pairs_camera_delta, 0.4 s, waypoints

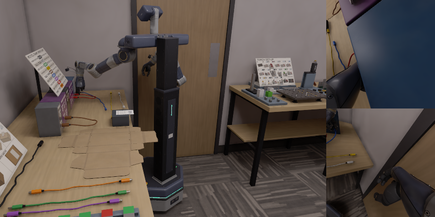R -163 -317 2267, -15 97 19, -79 -23 56, 29, tips 15 25 125, 24 68 125, 6 69 125, -10 40 66, -22 39 59. L -739 -146 2108, -22 71 67, -23 -70 67, 8, tips 14 -34 125, 24 -56 125, 8 -58 126, -10 -43 56, -22 -42 51. Base. Camera 667, 2 -94 -35

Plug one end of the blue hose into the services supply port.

R: position x=-1 y=+0 z=+1 rotation rx=+0.0 ry=+0.0 rz=-0.1 grip=-1 thumb thumb_x=+0 thumb_y=+0 thumb_z=+0 index index_x=+0 index_y=-1 index_z=+0 middle middle_x=+0 middle_y=+0 middle_z=+0 ring ring_x=+0 ring_y=+0 ring_z=+0 little little_x=+0 little_y=+0 little_z=+0 | L: position x=-13 y=-2 z=-3 rotation rx=+0.2 ry=-0.2 rz=+0.5 grip=-8 thumb thumb_x=+5 thumb_y=-34 thumb_z=-15 index index_x=-4 index_y=+17 index_z=-8 middle middle_x=-3 middle_y=+17 middle_z=-9 ring ring_x=+0 ring_y=+0 ring_z=+0 little little_x=+1 little_y=+0 little_z=+0 | base forward=+0 left=+0 turn_left=+0.0
